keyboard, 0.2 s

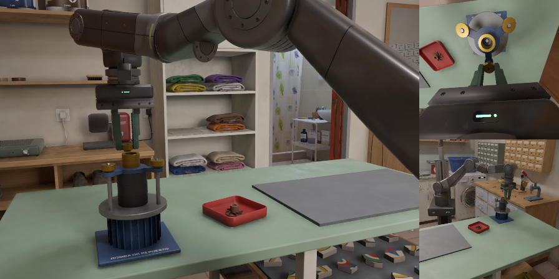R -173 120 720, 0 100 0, -94 0 -34, 23. Camera 318, 0 16 99, 100 1 0

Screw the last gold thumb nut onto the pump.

> f2 x6
